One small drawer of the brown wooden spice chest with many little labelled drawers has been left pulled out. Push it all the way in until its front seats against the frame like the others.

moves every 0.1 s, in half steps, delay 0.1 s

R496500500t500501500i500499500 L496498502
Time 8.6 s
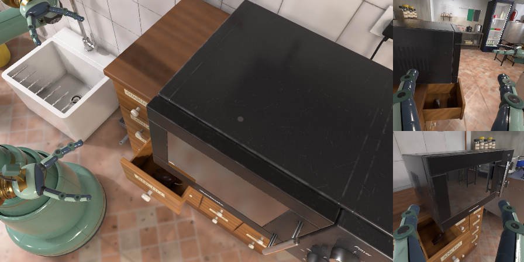C561 R463608292595507530531498405083t500451596i500549597e392643239 L442599362576507435435497424083t500550596i500451597e402644430

R498512498498498502500t500509500i500488500e474478491
R500532498494494506500t500512500
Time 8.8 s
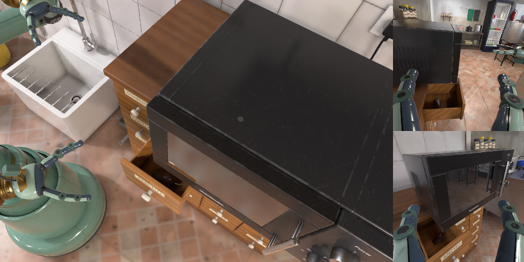C561 R463609292595508531531498405082t500453597i500546597e390641238 L442599362576507435435497424083t500550596i500451597e402644430

R500562496490490512500t500511500i500489500
R502588494489486518500t500508499i500490499
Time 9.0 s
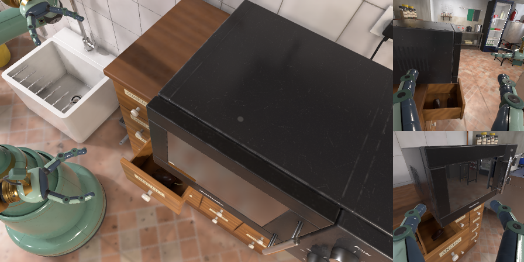C561 R464613292594511533533497406067t500460597i500538597e385637237 L442599362576507435435497424083t500550596i500451597e402644430

R504600490489482522500t500507500i500489500
R506604490487482523500t500506500i500489500 L500500500
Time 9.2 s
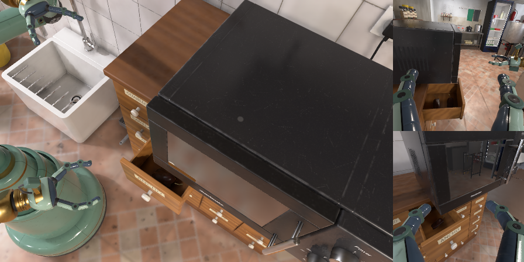C561 R464626290590522539541495409055t500466596i500532597e376627237 L442599362576507435435497424083t500550596i500451597e402644430

R506606492487482523500t500506500i500488500
R506606494485482523500t500506500i500488500
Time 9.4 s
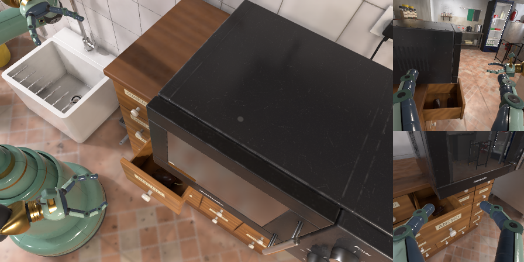C561 R465635290586529542545495411047t500468597i500527597e375626237 L442599362576507435435497424083t500550596i500451597e402644430

R506604494485482523500t500507500i500488500
R508604496487482523500t500507500i500488500
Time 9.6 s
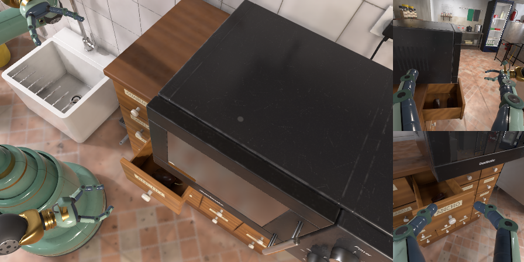C561 R466649289579540547553494415034t500473597i500519597e377626237 L442599362576507435435497424083t500550596i500451597e402644430

R510604498487482523500t500510500i500494500
R510604500485482523500t500512500i500494500
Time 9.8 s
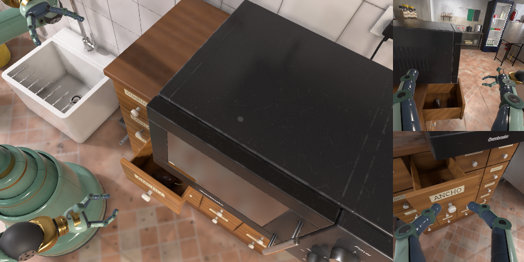C561 R467658288574547549557495418026t500477597i500514597e379628237 L442599362576507435435497424083t500550596i500451597e402644430

R512604504485482521500t500512500
R514602505485482521500t500506498i500488496
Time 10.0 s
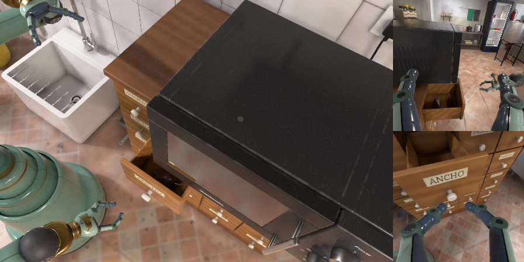C561 R469672289564557551564496424014t500486597i500511597e386638237 L442599362576507435435497424083t500550596i500451597e402644430

R516596511487484521500t500516492i500474485
R521588519487484521500t500502500i500501500
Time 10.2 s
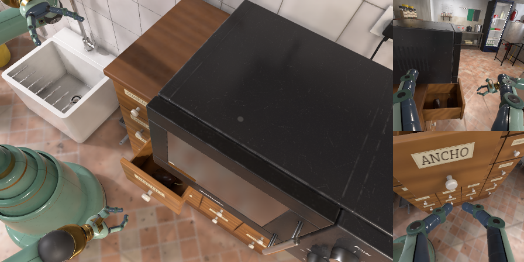C561 R470680289558563552568497427006t500489596i500506596e388643237 L442599362576507435435497424083t500550596i500451597e402644430

R523566525489486516500i500508503
R521538529492490512500
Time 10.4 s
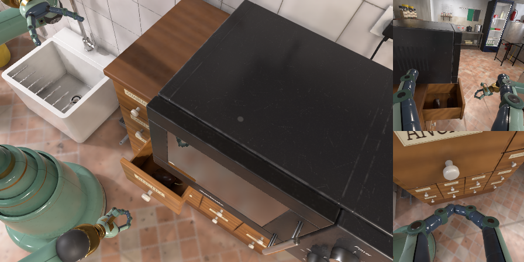C561 R473691292549570552573499432001t500491595i500504595e395658242 L442599362576507435435497424083t500550596i500451597e402644430

R515516523494496508500
hold
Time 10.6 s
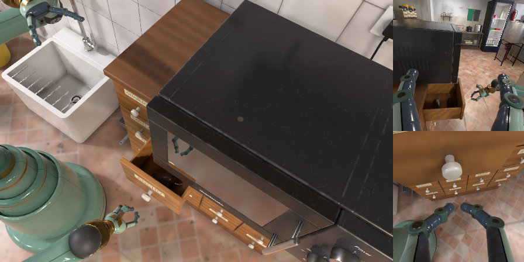C561 R475693295546572552575500434007t500490596i500508596e399661245 L442599362576507435435497424083t500550596i500451597e402644430

hold
hold
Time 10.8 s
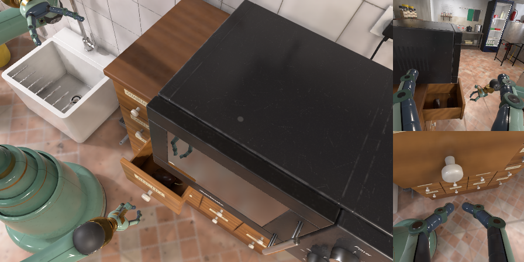C561 R476693295545573551575500433008t500490596i500509597e399662245 L442599362576507435435497424083t500550596i500451597e402644430

hold
hold
R496496502
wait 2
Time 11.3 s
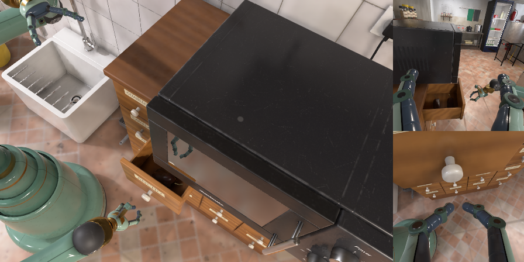C561 R475693295545573551575500433008t500490596i500509597e399662245 L442599362576507435435497424083t500550596i500451597e402644430

R498498502t500501500i500499500
R504496512502498498500t500505500i500495500
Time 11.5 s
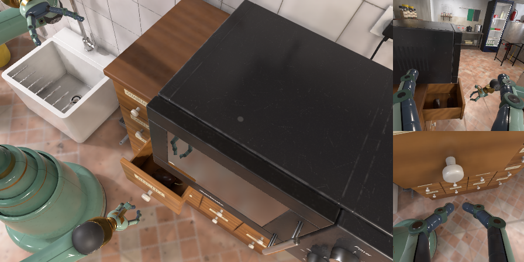C561 R475693295546573551575500433008t500490596i500509597e399662245 L442599362576507435435497424083t500550596i500451597e402644430

R513496522504498496500
R517498527506500494500t500505500i500495500
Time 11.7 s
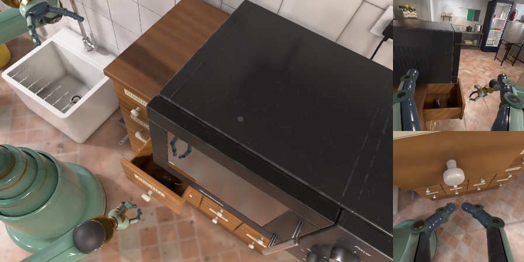C561 R476693297546572552575500434003t500493596i500507597e399662245 L442599362576507435435497424083t500550596i500451597e402644430

R517498531506502494500t500504500i500496500
R519496535506500494500t500510495i500486492
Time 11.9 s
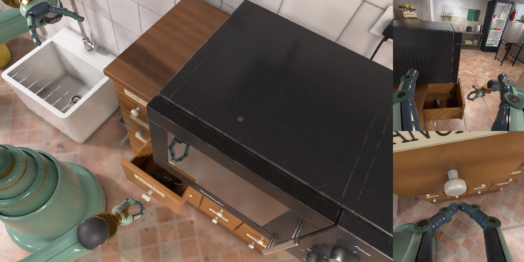C561 R479693300548569554575500434000t500495597i500505597e402665248 L442599362576507435435497424083t500550596i500451597e402644430

R521498539508500494500t500521485i500471476
R528498545508500492500t500529472i500464455
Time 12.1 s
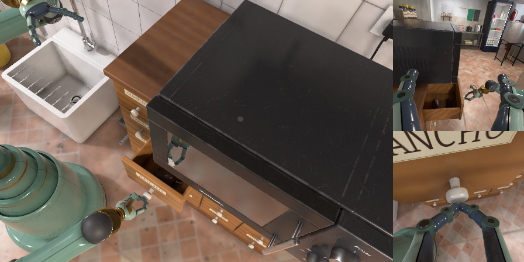C561 R481693304549567556575500434000t500498595i500503596e404668251 L442599362576507435435497424083t500550596i500451597e402644430

R530498551510500492500t500524480i500467466
R534500557510500492500i500466465
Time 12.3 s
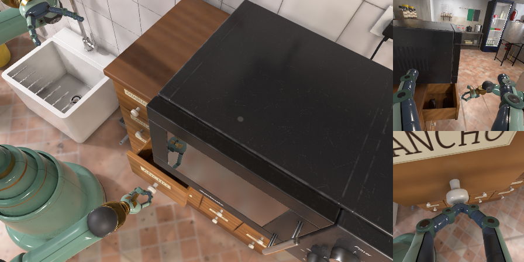C561 R485693309551563558575500434000t500502593i500504597e407670254 L442599362576507435435497424083t500550596i500451597e402644430

R538500563510500490500t500524476i500463451
R540500565512500490500i500463450
